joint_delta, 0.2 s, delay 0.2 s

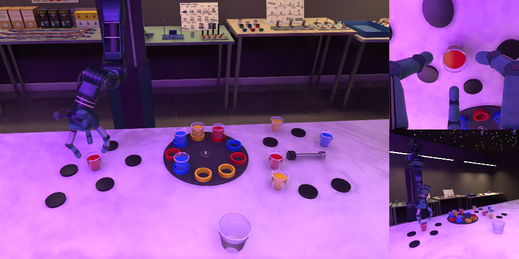R joints 5 23 92 -25 -83 -142, 544 -90 91, 0 0 -100, -68 73 0, 75, tips 0 -46 152, 40 23 152, -40 23 152. Torso joints 813. Base. Camera 1371 156 671, -83 11 -54, 13 99 0

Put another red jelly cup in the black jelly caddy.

R499487453495554527490t500505500i496498500m504498500 B500500500
